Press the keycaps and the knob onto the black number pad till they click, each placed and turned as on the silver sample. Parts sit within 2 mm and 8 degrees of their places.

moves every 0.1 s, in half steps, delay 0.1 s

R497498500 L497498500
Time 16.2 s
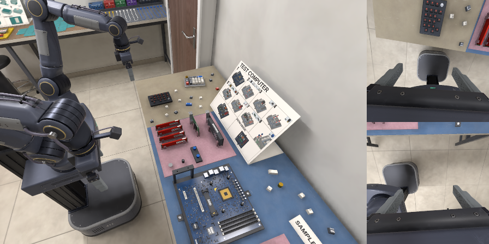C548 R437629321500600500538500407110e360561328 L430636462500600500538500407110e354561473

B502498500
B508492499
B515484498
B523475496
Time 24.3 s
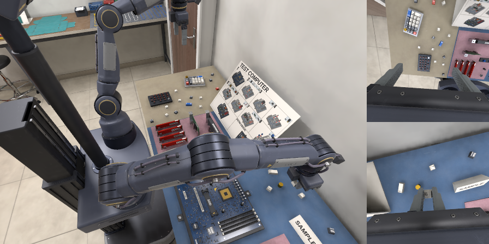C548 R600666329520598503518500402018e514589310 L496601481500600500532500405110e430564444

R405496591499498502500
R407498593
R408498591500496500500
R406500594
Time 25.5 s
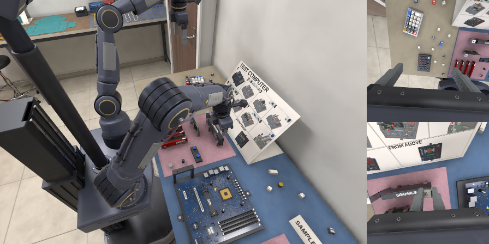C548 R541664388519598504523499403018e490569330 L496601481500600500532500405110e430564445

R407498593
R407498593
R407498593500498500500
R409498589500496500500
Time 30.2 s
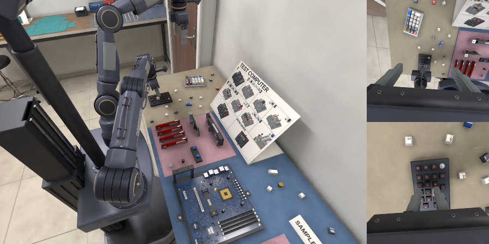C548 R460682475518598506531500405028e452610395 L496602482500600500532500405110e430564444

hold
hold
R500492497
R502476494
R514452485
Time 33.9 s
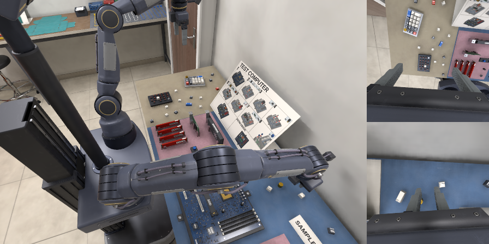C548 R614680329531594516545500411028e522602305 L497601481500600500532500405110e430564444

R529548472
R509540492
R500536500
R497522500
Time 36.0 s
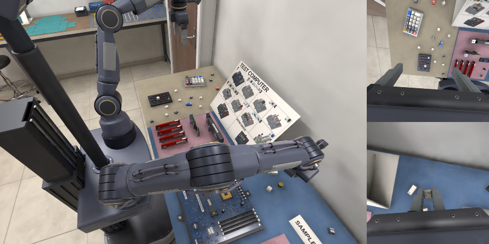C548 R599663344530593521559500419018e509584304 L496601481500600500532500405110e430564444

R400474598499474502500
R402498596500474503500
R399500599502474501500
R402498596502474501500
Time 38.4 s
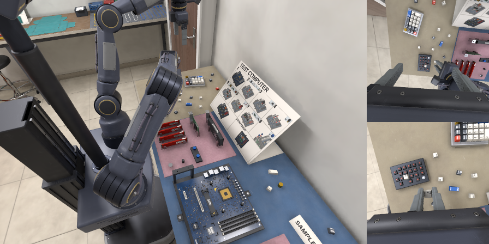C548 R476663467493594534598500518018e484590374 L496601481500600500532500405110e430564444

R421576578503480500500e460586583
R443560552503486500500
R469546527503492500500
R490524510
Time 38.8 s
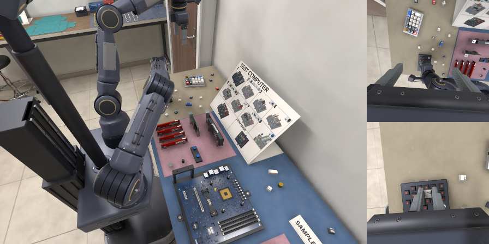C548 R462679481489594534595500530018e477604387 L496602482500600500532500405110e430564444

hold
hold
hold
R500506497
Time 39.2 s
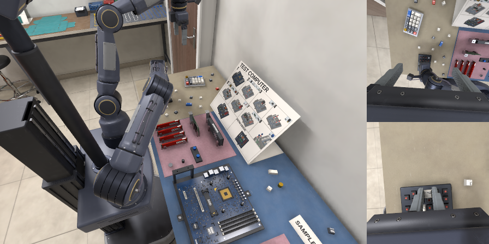C548 R461681482489593534595500531018e477605387 L496601481500600500532500405110e430564444

R500514497
R500514497
R500508497
hold
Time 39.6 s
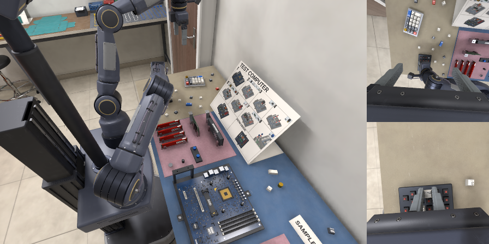C548 R461683482489593534595500531018e477606387 L496602482500600500532500405110e430564444

hold
hold
R498500499500500500510
hold
hold
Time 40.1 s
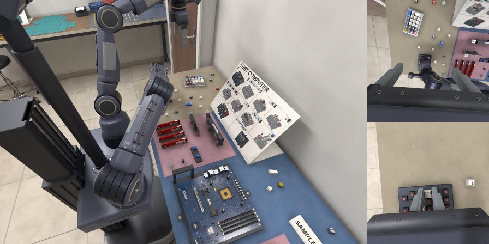C548 R461684482489593534595500531018e477606388 L496602481500600500532500405110e430564444

hold
hold
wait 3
R498486496
R494476495
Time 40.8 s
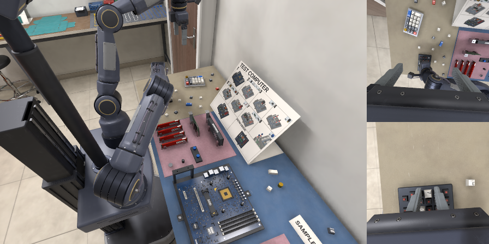C548 R461684482489593534595500531028e477606387 L496602482500600500532500405110e430564444

R479478494
R469490491
R476504492
R491512496
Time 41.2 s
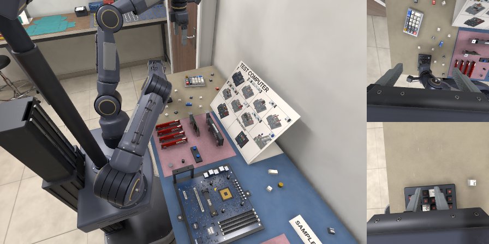C548 R457681481489593534595500531028e475603387 L496601481500600500532500405110e430564444

R498512496
hold
hold
R500492497498500499519
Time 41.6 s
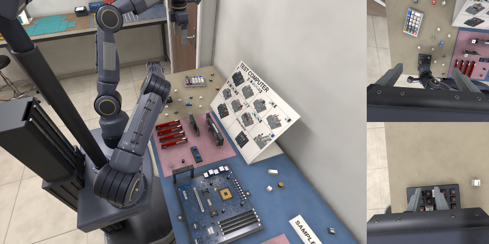C548 R457682481489593535595500531028e475604387 L496602481500600500532500405110e430564444

R499476494
R506452479500502500500
R514438455
R529424419502504501500
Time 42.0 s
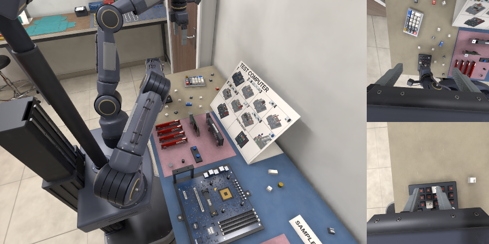C548 R458674477490593534595500530047e476597382 L496602482500600500532500405110e430564444

R540424385500508500500
R549450369500508500500
R553484372499508502500
R559498374497508500500
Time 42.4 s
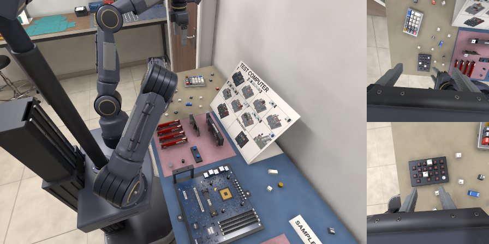C548 R466664455491593536597499526047e483582366 L496601481500600500532500405110e430564444

R560500378497508500500
R564500383499508502500e532472399
R569500386499508502500e529478399
R573498387498508499500e521482400
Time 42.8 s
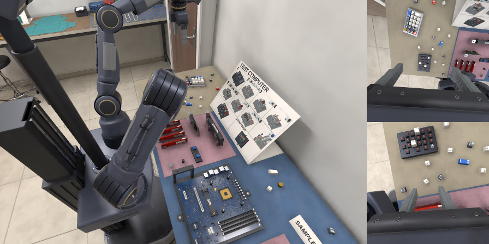C548 R481664428493593536598500519047e491571338 L496602481500600500532500405110e430564445

R574498393498508499500
R576500400500508500500
R582500402500508500500
R586500407498508499500
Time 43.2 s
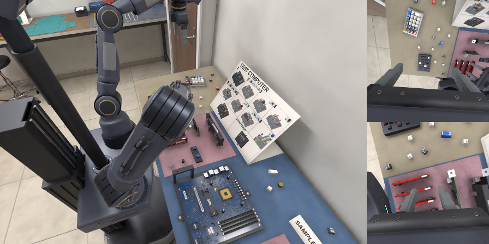C548 R498664407495593536599500513047e493569318 L496602481500600500532500405110e430564445

R589500409497508500500
R590500415499508502500
R596498417500510500500
R599498420498508499500
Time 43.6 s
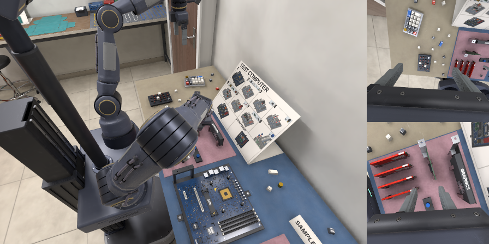C548 R518664388497593536600501507047e493570304 L496601481500600500532500405110e430564445

R600498425498508499500
R607500428500508500500
R608500434500508500500
R612500435500510500500
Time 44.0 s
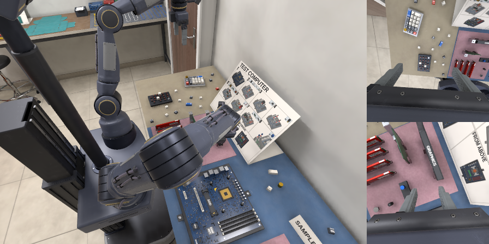C548 R540664373499593536600501501047e497574297 L496601481500600500532500405110e430564445

R612500442498510499500
R617500446498508499500
R623500448500508497500
R625500452501508498500
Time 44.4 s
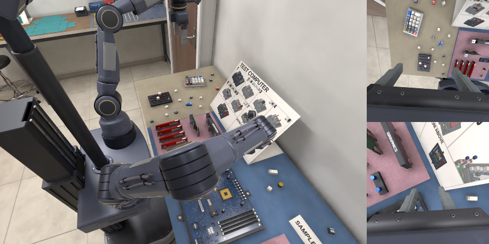C548 R565664361501593536600500495047e505582296 L496601481500600500532500405110e430564445

R627504456500508500500
R622538462498508499500
R613572468500508497500
R576584480
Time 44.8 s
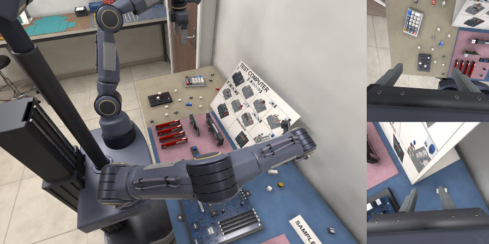C548 R591671353503593536599501490047e519599300 L497601481500600500532500405110e430564444

R540576490501504498500
R515562497
R503546500
R499542502
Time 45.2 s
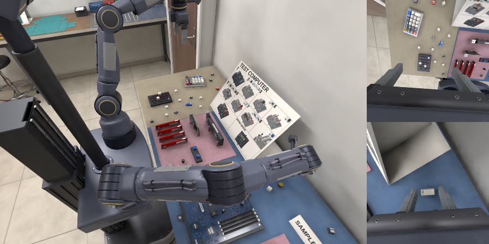C548 R596684351504593536599501488047e524608302 L496601481500600500532500405110e430564444

R499538502498500499500
R497524500
hold
hold
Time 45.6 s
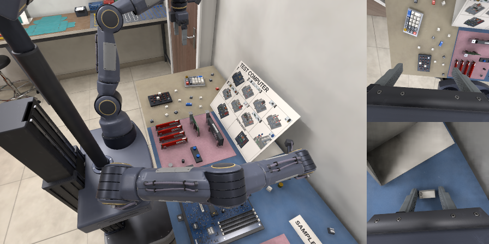C548 R597690352504593535599500488047e525611302 L496601481500600500532500405110e430564444

hold
R497502500500500500488
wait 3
R498502499
hold
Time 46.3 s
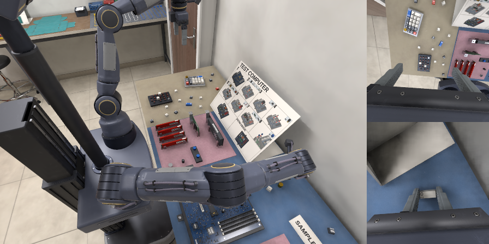C548 R596690352504593535599500488037e525611302 L496601481500600500532500405110e430564444

Re505512494
hold
Re504518485
R498496499
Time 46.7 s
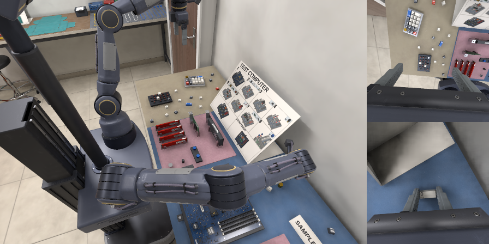C548 R596690352504593535599500488037e525613300 L496601481500600500532500405110e430564445

R498478499
R497456500e495488496
R497440500
R493430502500504500500
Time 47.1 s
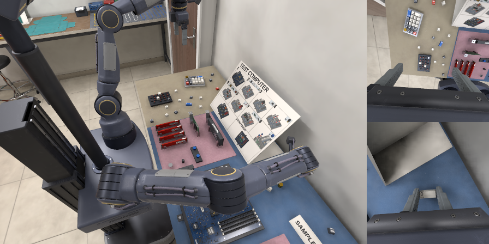C548 R596685352504593535599500488037e525611299 L496601481500600500532500405110e430564444

R479416511500514500500
R456408522500532500500
R424404537500554500500
R400406549500572500500
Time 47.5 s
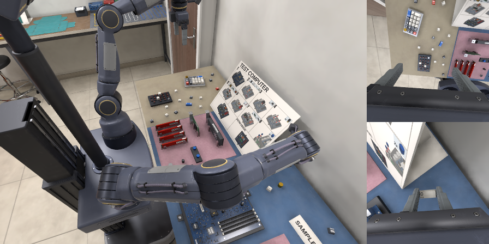C548 R588665356512594533594500466037e514593297 L497601481500600500532500405110e430564444

R393440554500578500500
R394474557502580501500
R398498555502576501500
R394500560502574501500
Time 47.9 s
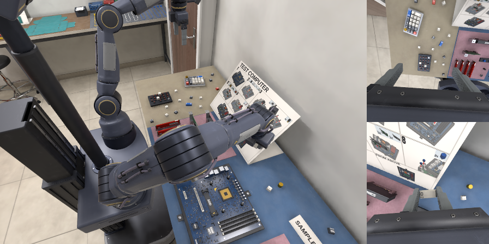C548 R566657368529593522561500421037e497572305 L496601481500600500532500405110e430564445

R389500564502564501500
R387498570500544500500
R386498574499524502500
R387498575e478490541
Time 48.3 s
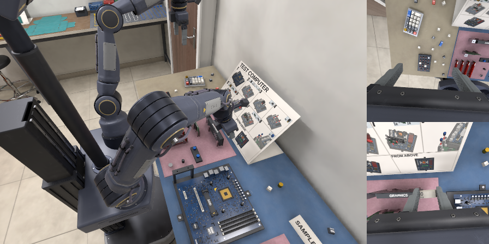C548 R543657383534593511532500405037e486565317 L496601481500600500532500405110e430564445

R389500576e483492542
R391500580e482494549
R391500583e481498558
R393498584e479502564
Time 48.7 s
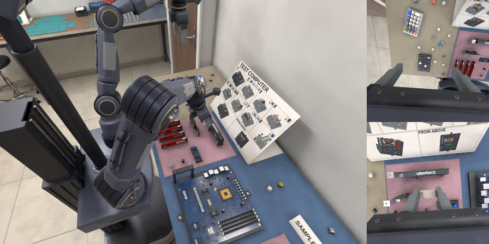C548 R520657400534593511531500405037e482564327 L496601481500600500532500405110e430564444

R393498587e478504571
R399500586e476508575
R399500589e472514579
R400500592e467520583
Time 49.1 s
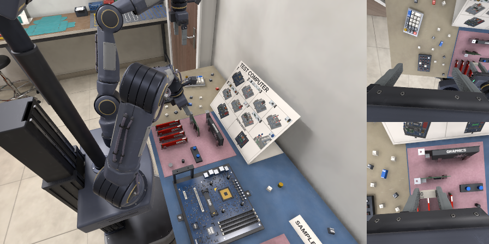C548 R501657416534593511531500405037e478565339 L496602481500600500532500405110e430564444

R403498594e465526586
R406498594e460532585
R405500599e455538589
R410502598e453546588
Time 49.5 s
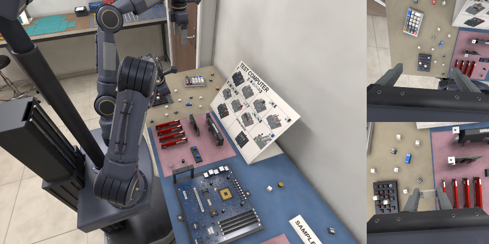C548 R479657439534594510531499405037e468572362 L496602482500600500532500405110e431564444

R410516602e449560594
R412552602e444580600
R415582601e440602602
R420588598e452622596
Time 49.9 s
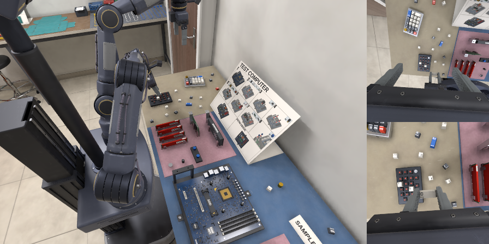C548 R462665459533594510531499405037e460583377 L496601481500600500532500405110e430564444

R436574584503500500500e468622579
R460560555e478594551
R483540525
R494518508
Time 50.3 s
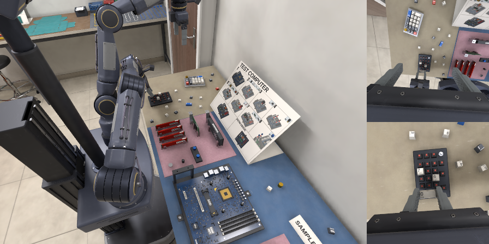C548 R450681474534594510531499405037e451608394 L496602482500600500532500405110e431564444

hold
hold
R500506497
R498514496
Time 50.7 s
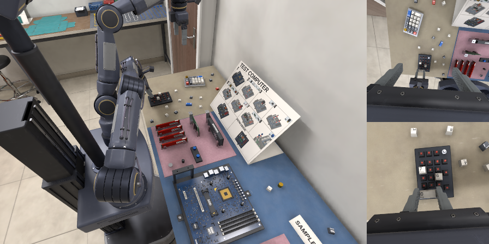C548 R450681475534594511531500405037e450608394 L496601481500600500532500405110e431564444

R498514496
R497508498
hold
R500500497
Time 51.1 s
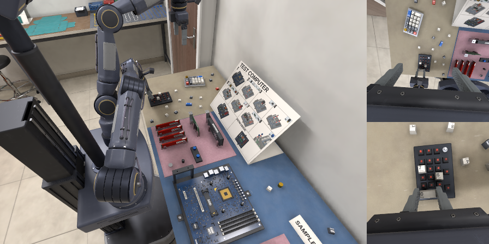C548 R450684475534594511531500405037e450609395 L496602481500600500532500405110e431564444

hold
R500498497
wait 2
R497500498
hold
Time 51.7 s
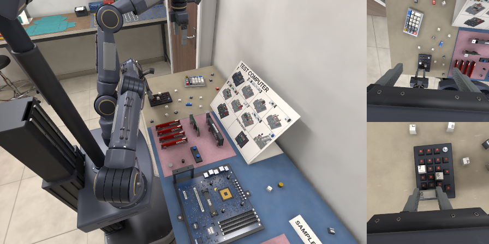C548 R450684475534594511531500405037e450609395 L496602481500600500532500405110e431564444

hold
hold
R500498497501502498510
hold
R498498496500500500500
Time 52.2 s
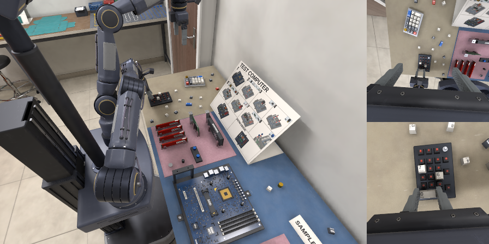C548 R450684475534593511530500405041e450609395 L496602481500600500532500405110e431564444

hold
hold
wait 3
R500488497
R502478491e511490496
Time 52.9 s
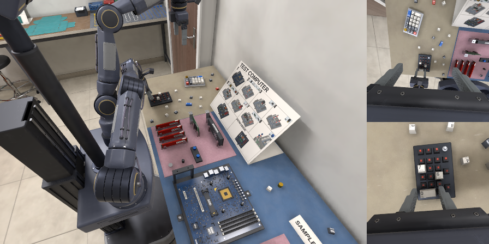C548 R450683474534593511530500405047e450609395 L496602482500600500532500405110e431564444

R509478472
R518488453
R513502462
R504514485
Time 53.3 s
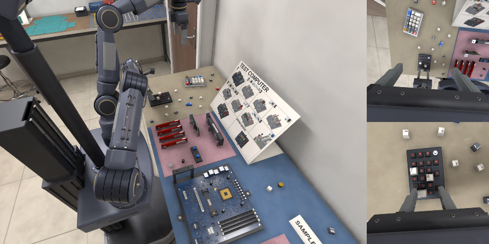C548 R453681468534593511530500405047e456601391 L496601481500600500532500405110e431564444

hold
R498506499
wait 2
R500492497
R501476496
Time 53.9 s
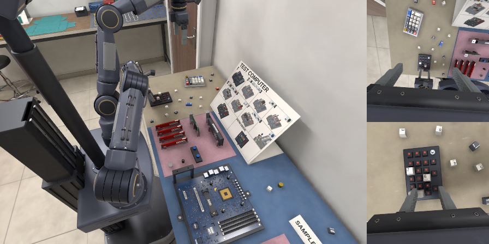C548 R453682468534593511530500405046e456602391 L496602481500600500532500405110e431564445

R511454483
R524436465499500502500
R549426432498500506500
R568424404498500509500e581416416
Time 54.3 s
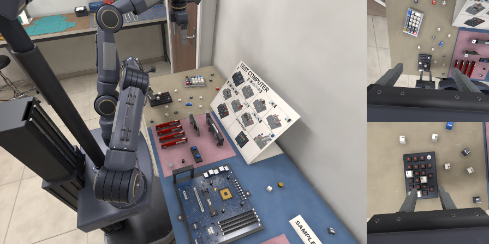C548 R455674465534594511531500405047e458595387 L496602482500600500532500405110e431564444

R579448389497500510500
R579482389496500509500
R579498389496500509500
R583500387496502509500
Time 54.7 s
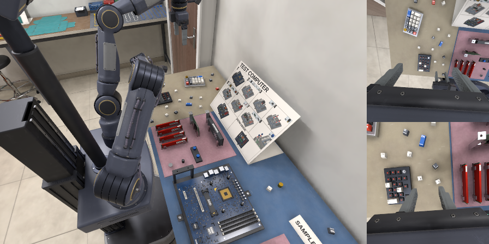C548 R471664444527596510531501405047e475579368 L497602481500600500532500405110e431564444

R582498386496500509500e561470403
R582500386496500509500e556478400
R580498388496500509500e546482400
R580498388496500509500
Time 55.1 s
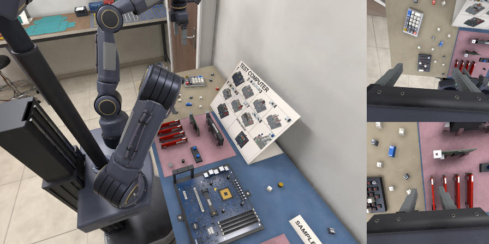C548 R488664421521597507531501405047e487572347 L496601481500600500532500405110e430564445

R581498391496500509500
R583500387496502509500
R580500392496502509500
R580498388496500509500
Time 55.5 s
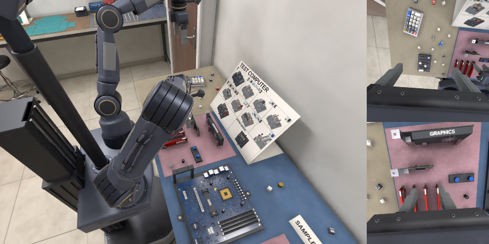C548 R507664395513599504530500405047e493569321 L496601481500600500532500405110e430564445

R580498388497500510500
R578498391497500508500e503506427
R580496392497500508500
R580494392497500508500
